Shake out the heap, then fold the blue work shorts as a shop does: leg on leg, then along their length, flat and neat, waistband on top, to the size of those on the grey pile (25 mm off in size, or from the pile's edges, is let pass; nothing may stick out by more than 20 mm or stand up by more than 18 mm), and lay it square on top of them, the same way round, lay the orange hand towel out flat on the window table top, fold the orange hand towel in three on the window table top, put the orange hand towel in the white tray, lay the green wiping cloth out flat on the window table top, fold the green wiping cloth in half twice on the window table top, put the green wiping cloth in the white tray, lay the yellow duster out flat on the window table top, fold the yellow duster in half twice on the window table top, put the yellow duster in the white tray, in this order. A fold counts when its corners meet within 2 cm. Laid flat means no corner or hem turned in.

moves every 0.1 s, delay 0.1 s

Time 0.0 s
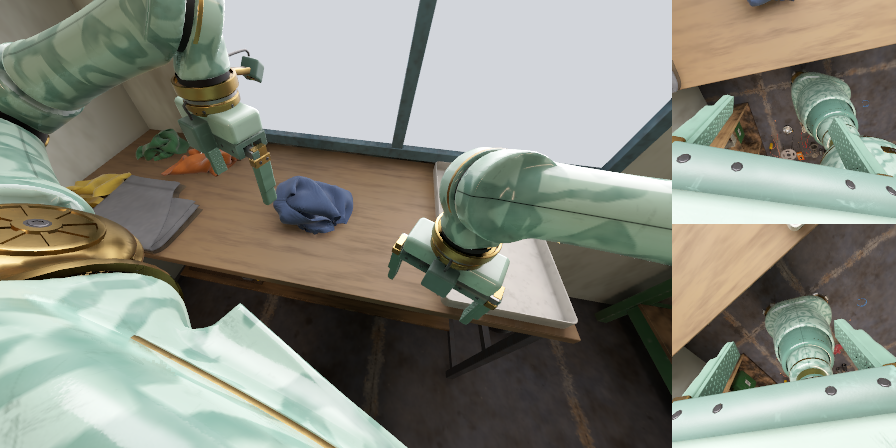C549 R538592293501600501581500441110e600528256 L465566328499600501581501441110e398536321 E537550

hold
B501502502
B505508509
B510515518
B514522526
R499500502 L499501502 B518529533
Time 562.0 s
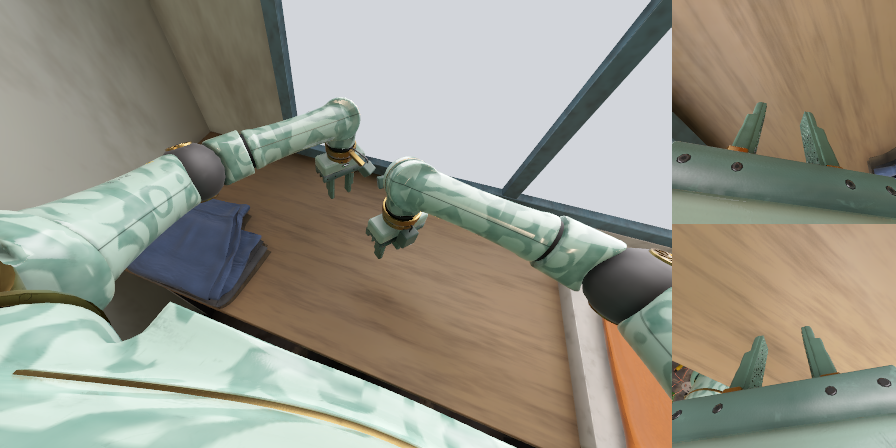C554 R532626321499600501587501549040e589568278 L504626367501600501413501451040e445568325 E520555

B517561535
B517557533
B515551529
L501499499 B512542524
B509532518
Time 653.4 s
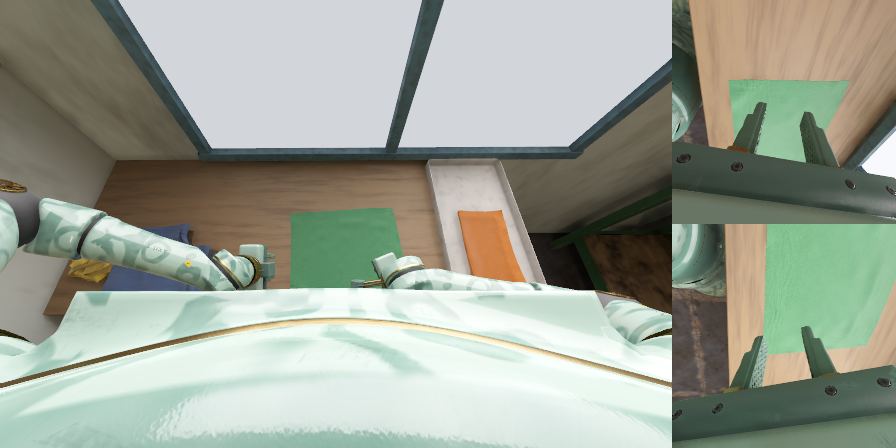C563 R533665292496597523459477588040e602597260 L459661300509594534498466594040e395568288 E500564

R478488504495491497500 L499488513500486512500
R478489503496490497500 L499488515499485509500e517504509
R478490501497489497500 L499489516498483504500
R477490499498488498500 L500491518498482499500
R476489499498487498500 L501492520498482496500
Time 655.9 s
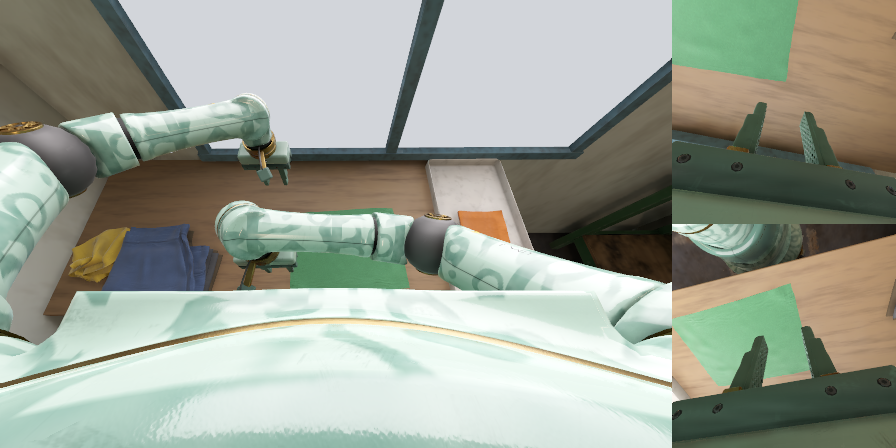C563 R470640292505600499400505495040e540589287 L462639352505600500400505498040e411561303 E500564

R498499500500499500500 L501499502
hold
hold
hold
hold
R500501500 L500501499
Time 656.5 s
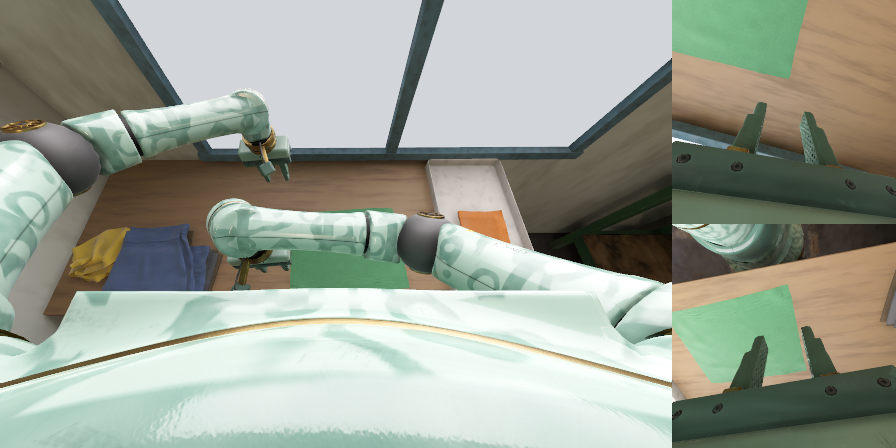C563 R468639292506600499401506492040e537588287 L462639354507600501401507492040e412561304 E500564

R499504499e500502504 L499505499e500508499
R499509499e500505507 L499511499e499517498
R500515499e500511509 L500517499e499524498
R500521500e501515508 L500521500e500527499
R500526500e500517507 L500526499e501529499
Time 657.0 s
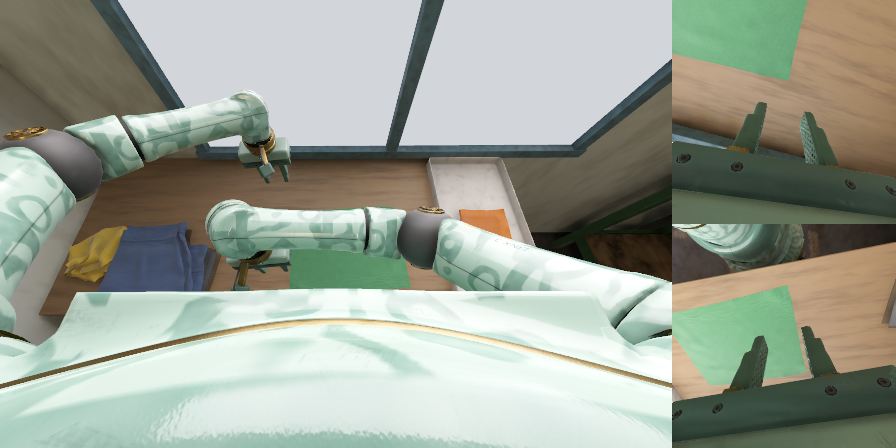C563 R468639292506600499401506492040e537586289 L462639353507600501401507492040e412563303 E500564

R500526500e500518505 L500526499500500500500e501529499
R500522499e500518505 L501523499e500526500
R500520499e500518506 L501521500e500524500
R500520500e500518506 L500521500e499524500
R500521500e500519505 L500521500e499524500
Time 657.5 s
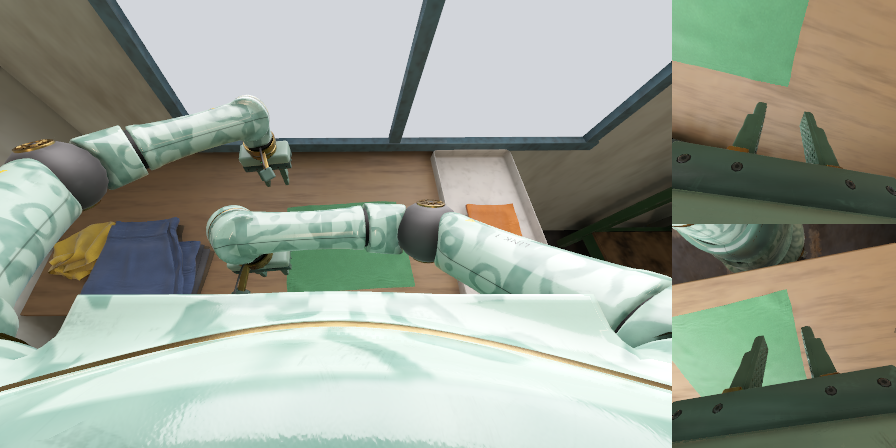C563 R468641290506600499401506492040e537584291 L462641352507600500400507493040e412566301 E500564

R500520500e500518505 L500519500e498523501
R500520500e500518506 L500520499e499523501
R500519499e500518506 L500520499e498523501
R500520499e500519506 L500520500e498523502
R500521500e500519506 L500521500e499524502
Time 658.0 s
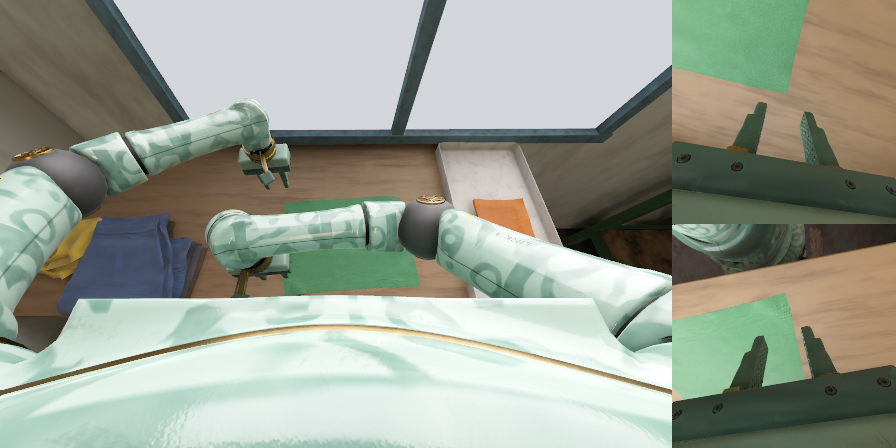C563 R468641288506600499400505492040e537583291 L462641350506600500400506493040e411568299 E500564

R500521500e500519506 L500521500e499524501
R500520500e500518506 L500520500e499523501
R500519499e500517507 L500518499e498522502
R500519499e499517508 L500519499e498523502
R500520500e499516509 L500520500e498524502
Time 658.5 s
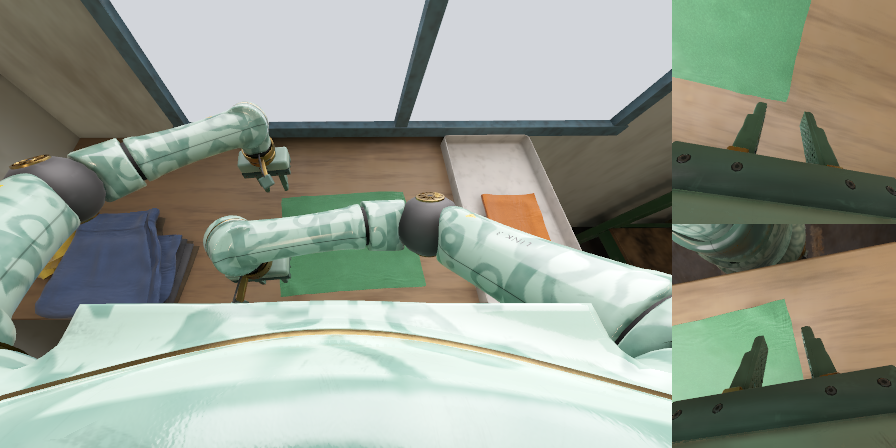C563 R468641286506600499400505492040e537582292 L462641347507600500400507493040e409569297 E500564

R500517500e499515510 L500518500e497522503
R500512500e499511511 L500512500e496519503
R500506500 L501505499
Re499498505
L500499500
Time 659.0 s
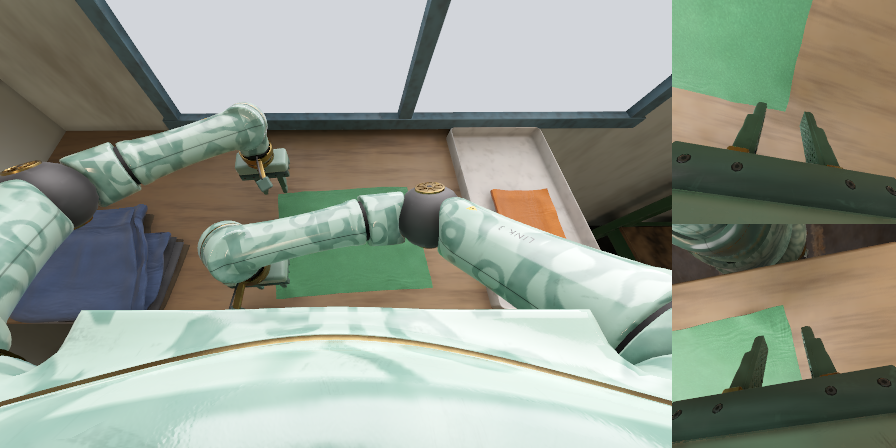C563 R468639283506600499400505492040e536578294 L462639344507600500401507492040e408569295 E500564

hold
hold
hold
R501504499 L500504499
R501509499 L500509499
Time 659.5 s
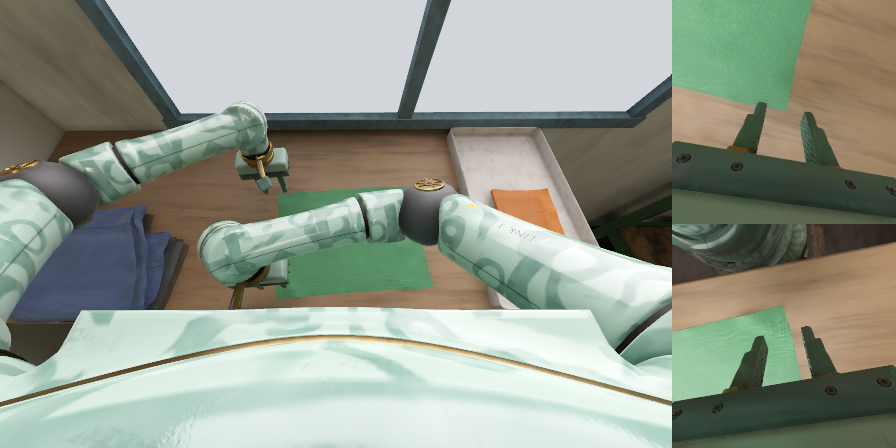C563 R468638283506600499400506492040e536577294 L462639344507600501401507492040e408569295 E500564

R501516499 L500516499
R500519498 L500519499
R501517498 L500517499
R501512499 L500512499
R501506500 L500507499
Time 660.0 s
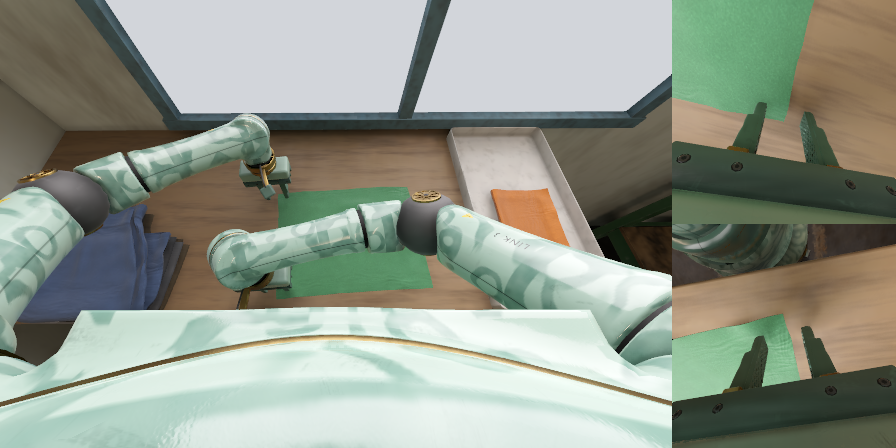C563 R468646282506600499401506492040e536581291 L462646344507600500400507493040e410573294 E500564

L500502499
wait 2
R500500500 L500500500
R500501500 L500501500
R500502499 L500502500
R500503499 L501503499
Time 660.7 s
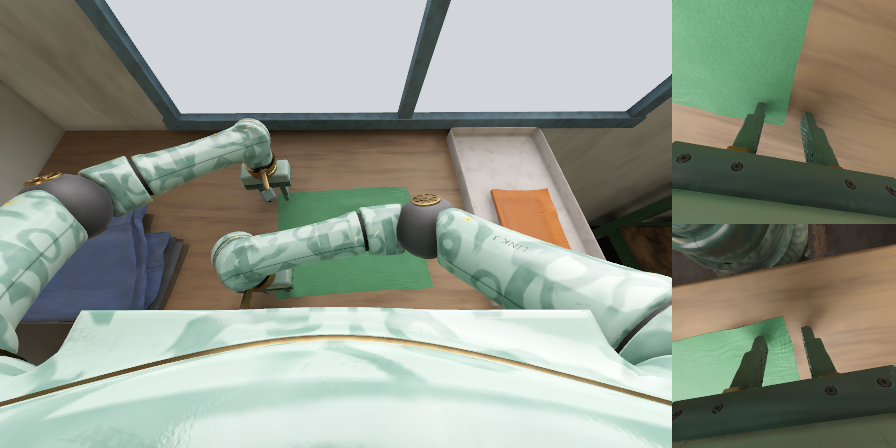C563 R469648282506600499400506492040e536582291 L462648344507600500401507492040e410574294 E500564

L501503499
R500502500 L500502500
R500502500 L500502500
R501502499 L500502500
R501502499 L500503499
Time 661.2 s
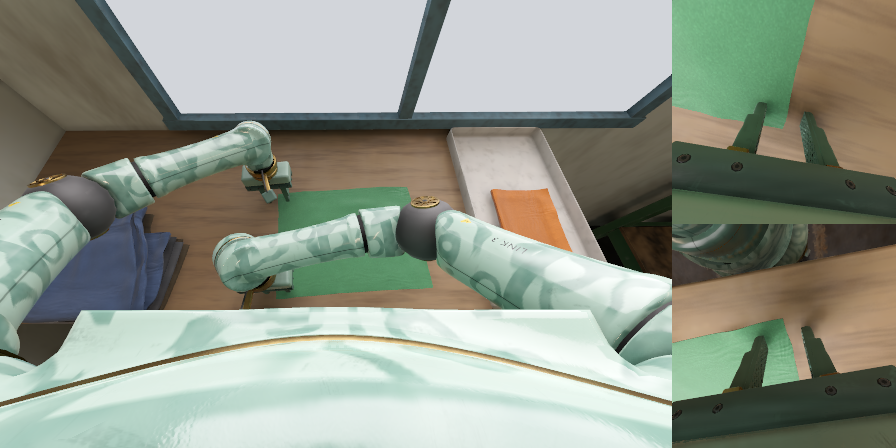C563 R468649282506600499400506492040e536582290 L462650344507600501400507493040e411574294 E500564

R501503499 L500503499499500500500
hold
hold
R501503500500500499494 L501502499500500499494
R502502500500500498500 L502502500
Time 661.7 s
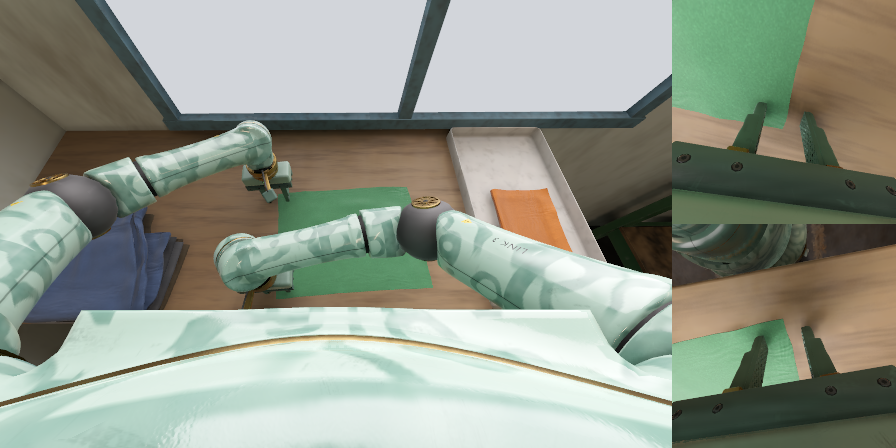C563 R468649282505600499400505492040e536583290 L462650344506600500400506492040e411574294 E500564

R504502500500500496493 L505502500501501497491
R506502500500500496500 L506501500501501496500
R507502500500500496492 L506501500500500496492
R507502501 L507501500500500496500
R507502501500500497490 L506501500500500497494
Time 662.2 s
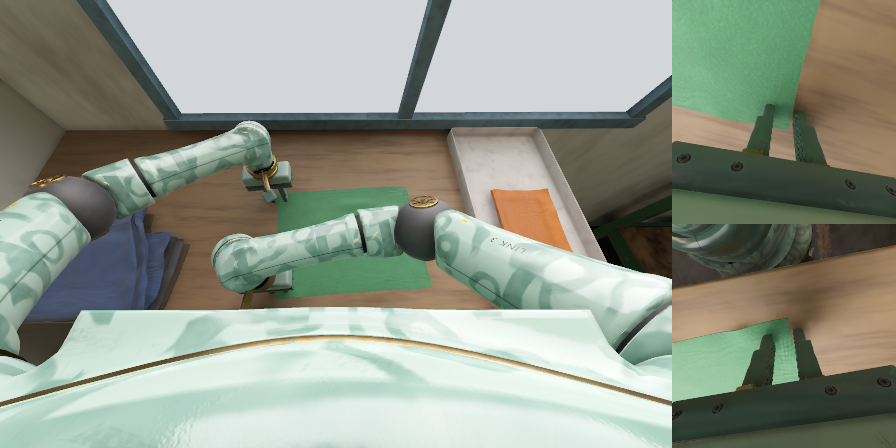C563 R469649282509600499401509492022e536582290 L463650344509600500401509493021e411575294 E500564

R507502501500500496490 L505501500500500497500
R506501501500500496495 L505500500500500497492
R506501501500500496500 L505501500501500497500
R506501501500500497497 L505500500501500497497
R505501500 L504500500
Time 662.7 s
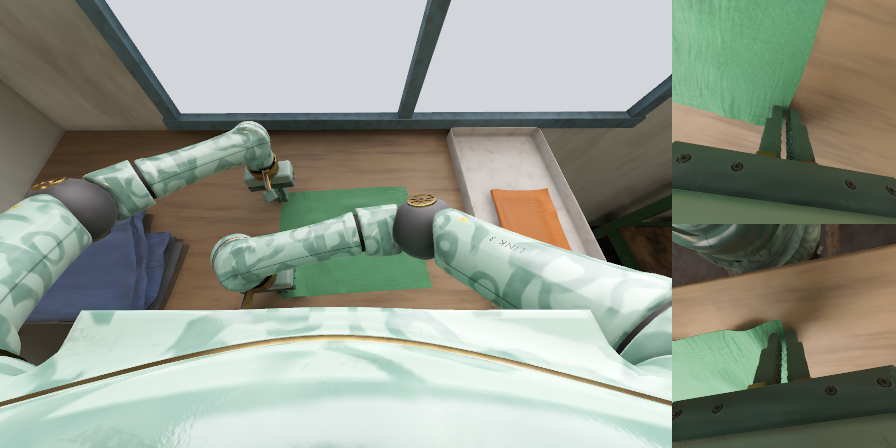C563 R471649282513599499401513492008e535581291 L465650344513599501401514493007e411575293 E500564

R503501500500500499507 L502502500500500499503
R502501500
L501500500500500500495
R501501500500500500495
L501501500
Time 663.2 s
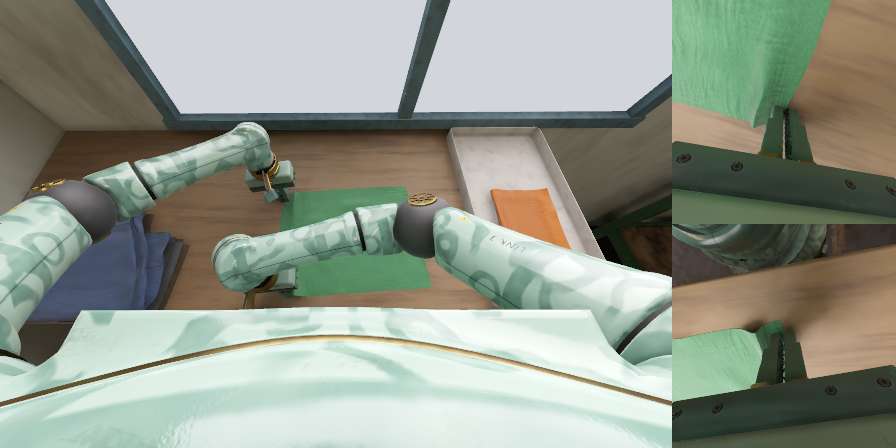C563 R473649282515599499401515492004e535581291 L466650344516599501401516493005e411576293 E500564

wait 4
L500501500
hold
hold
R500498500500500502500 L500498500500500502500
R499494501500500504514 L499495501500500504514
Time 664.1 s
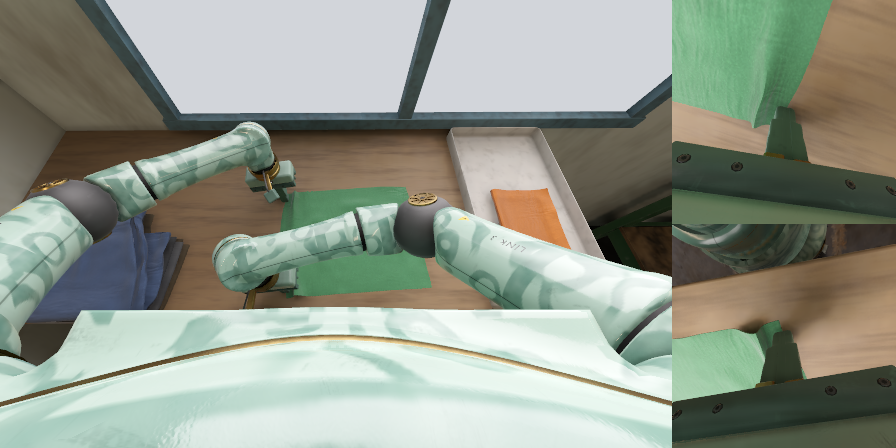C563 R473649282515599499401515492000e535581291 L467650344516599501401516493000e411576293 E500564

R499489501500500506507 L498490502500500506507
R499486500500500507506 L497487500499500507508
R499489499500500506500 L498488500499500506500
R500492500499500505518 L500492500500500505529
R501495500499500503500 L501494500500500504500
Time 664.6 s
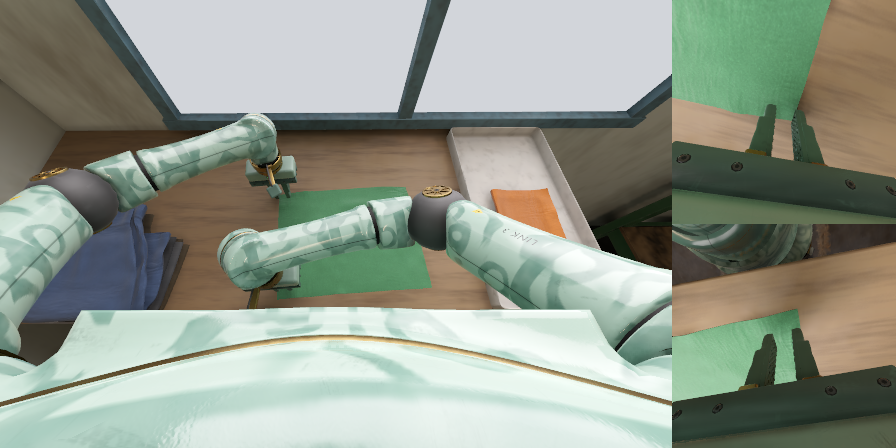C563 R473644283505600499400505492019e540581294 L466645345506600500400506493020e412573296 E500564

R501496500500500503508 L501495500499500503508
R501497500 L501497499499500502500
R501498500500500501500 L501498499
hold
L500499500
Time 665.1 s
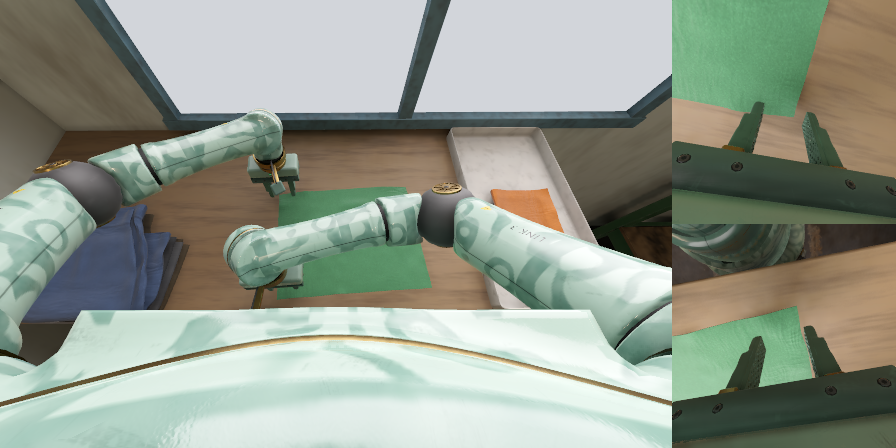C563 R473642283501600499400501492045e544581295 L466643344501600499400501493045e414571297 E500564

R500499499
hold
R500500499
R500503499 L500503499
R500506498 L500506499
R499510498 L500510498
R499513498 L500512497
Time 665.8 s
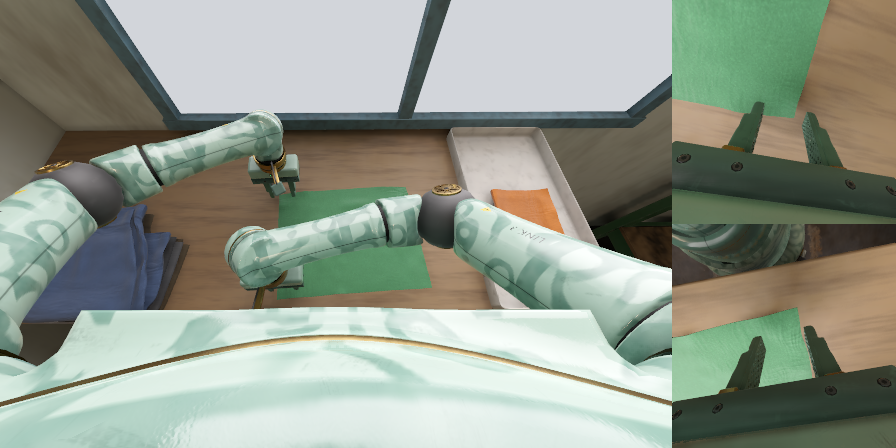C563 R473644282501600499400501492045e544581294 L466644344501600499400501493045e414572297 E500564

R499511498 L499511498
R500507499 L499507499
R500503499 L500503499
hold
hold
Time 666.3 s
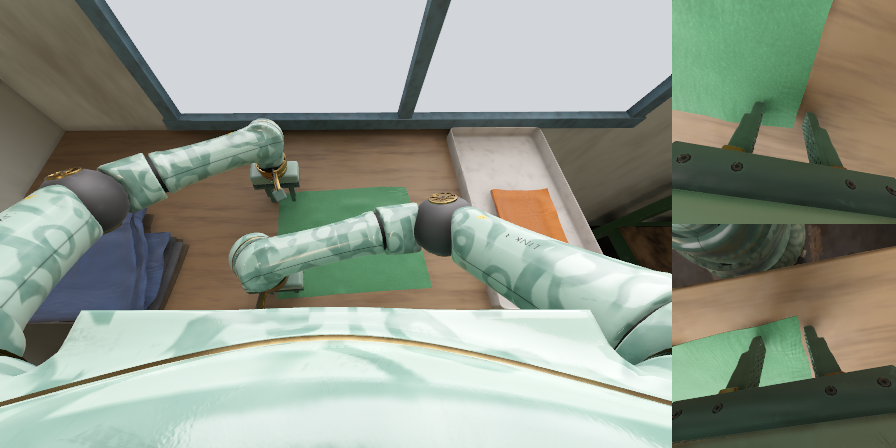C563 R473648282501600499400501492045e543583292 L466649344501600499400501493045e415574296 E500564

R500500500
R500501500 L500501500
R500502499 L500502500
R500503499 L500503500
R500503500 L500503499
R500502500 L500503499
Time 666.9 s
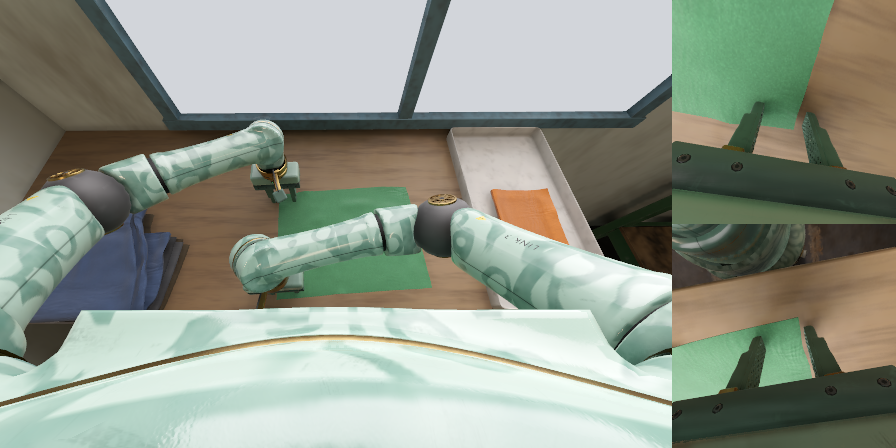C563 R473649282501600499400501492045e543584292 L466650344501600499400501493045e416574296 E500564

R500503500 L500503499500500501500
hold
hold
R500502500500500501500
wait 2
R501502500500500501494 L500503499500500500494
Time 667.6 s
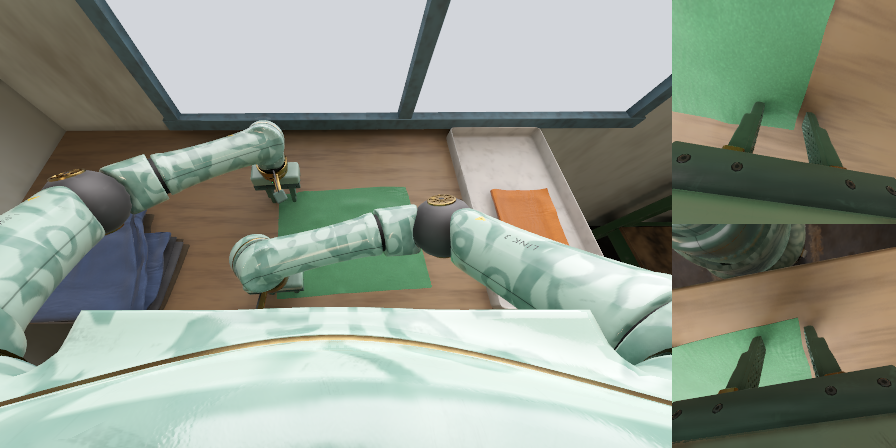C563 R473649282501600499400501492046e543584292 L466650344501600500400501493045e416575296 E500564

R503502500 L502503500
R504502500500500501490 L502502500499500501494
R504502500 L503502500
R504502500499500500490 L503503499499500501491
R504502500 L504503499
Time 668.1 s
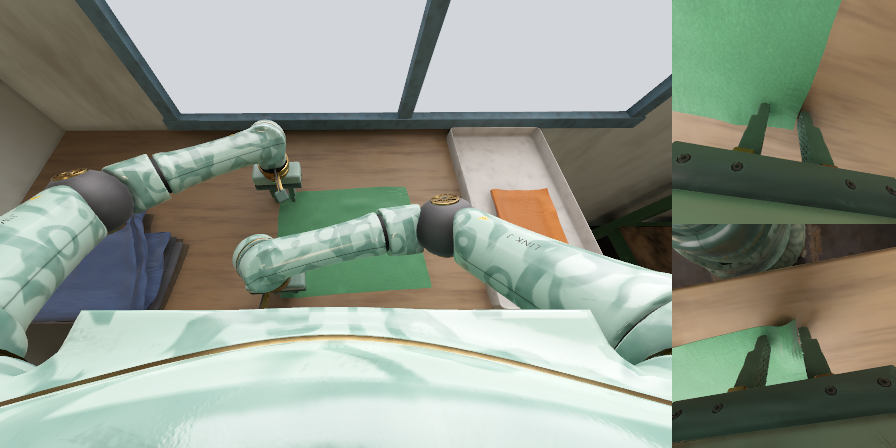C563 R474649282500600499400500492034e544584293 L467650344501600500400501493033e416575296 E500564

R504502500500501500497 L503502499500500501496
R505502501 L503502499
R505503501500500501493 L503503499500500500494
R505502500 L504503500
R504502500500500500496 L504503500499500500496
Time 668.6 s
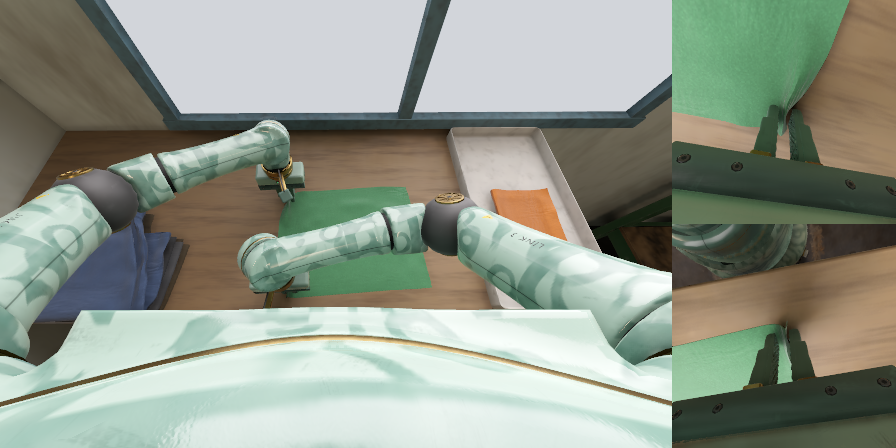C563 R476649282500600499400500492013e546584293 L469650344501600500400501493013e418575297 E500564

R505503501 L504502500
R504503501500500500497 L503502499500500501497
R504502500 L503503499
R503502500500500500504 L502503499500500500505
R503503500
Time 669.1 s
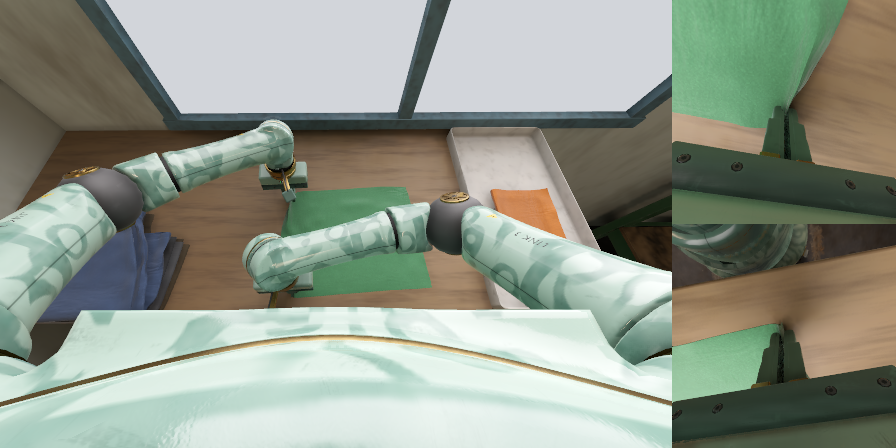C563 R477649282500600499400499492003e548584294 L470650344501600500400501493003e420575297 E500564

R502503500500500499495 L501502499500500500495
R502502500
hold
L501503499499500500500
hold
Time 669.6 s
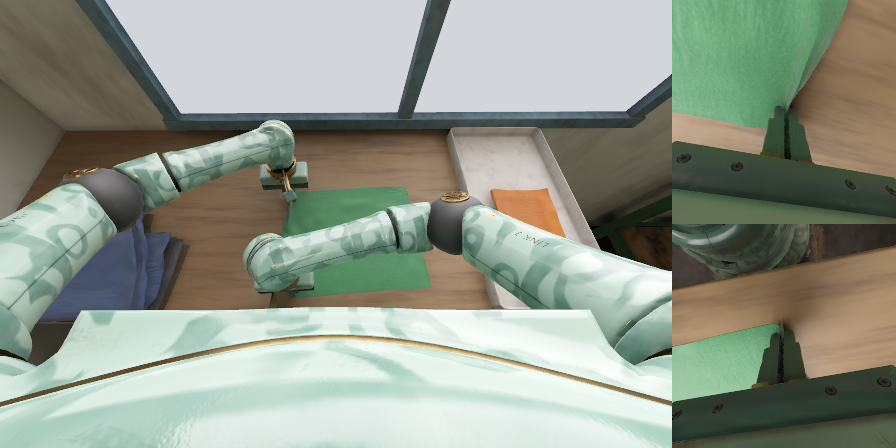C563 R478649282500600499400500492003e548584294 L471650344501600500400501493002e420575297 E500564

R502503500
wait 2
R503500500 L502500499
R504497500 L503497499
R505493500 L505493500
R506489501 L507490501
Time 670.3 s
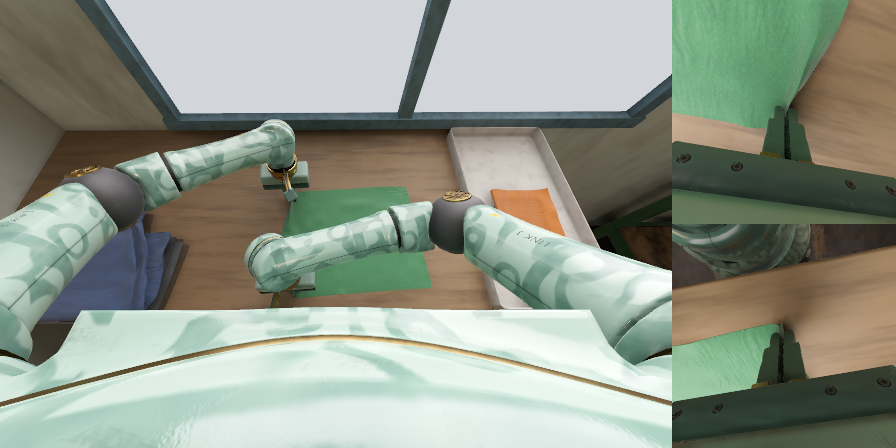C563 R479649282500600499400500492003e549584294 L471649344501600499400501493002e420575297 E500564

R507487501 L509488501
R509487500499500500500 L509487501
R512486500499500501500 L512486501501500501500
R516484500 L515484500
R518483500499500501500 L517482500501500502500
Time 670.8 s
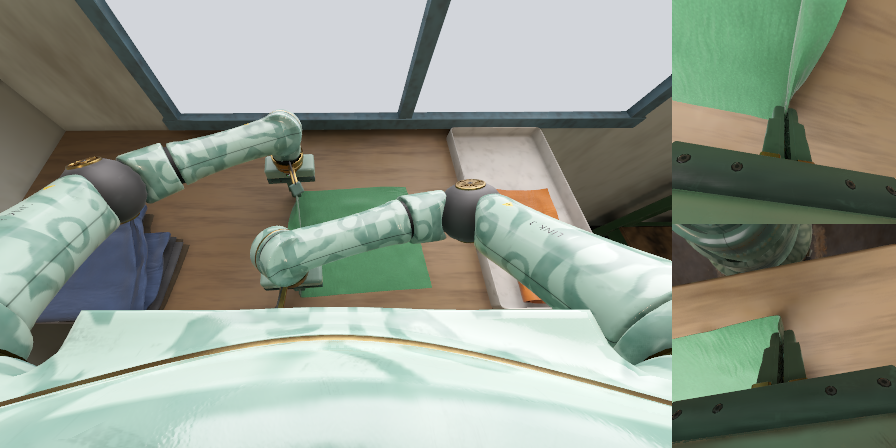C563 R483642283499600498400499492003e554581297 L476643345500600500400500493002e422572300 E500564

R518483501499500501500 L517482500501500502500
R517482501499500501500 L517482501501500502500
R516482501499500502500 L518482500501500502500
R516483501 L518483501501500502500
R517485501499500501500 L519484501501500502500
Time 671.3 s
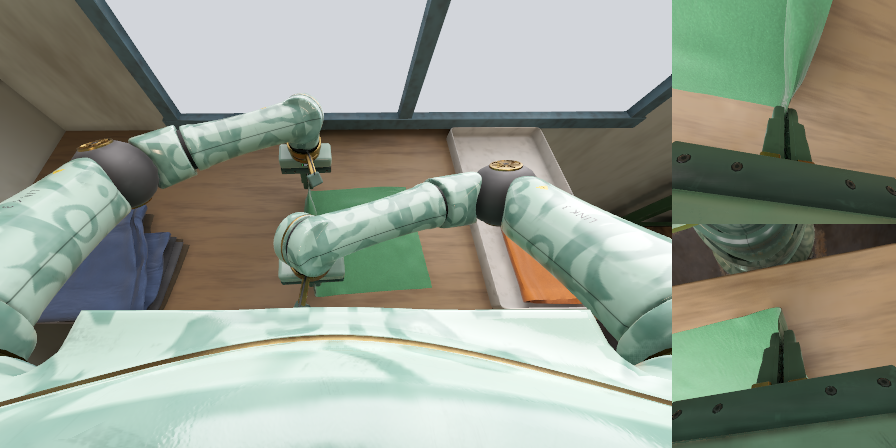C563 R492633283496600497400496492003e564575302 L485634345497600502400497493002e428568304 E500564

R519486501499500501500 L519484501
R520486501499500501500 L519485500501500501500
R520486501499500501500e522493500 L520485501501500501500
R519487501498500501500 L521486501501500501500
R520487501 L521484502501500501500
